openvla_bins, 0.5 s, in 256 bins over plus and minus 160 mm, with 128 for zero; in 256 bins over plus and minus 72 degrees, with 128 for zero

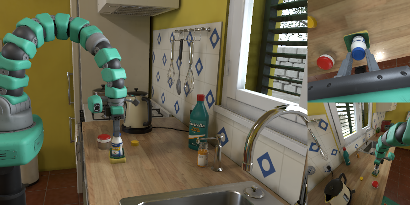R -158 128 1132, -2 98 21, 25 21 -95, 33. Camera 496, 3 -98 -22

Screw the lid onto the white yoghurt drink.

128 129 129 126 196 142 0
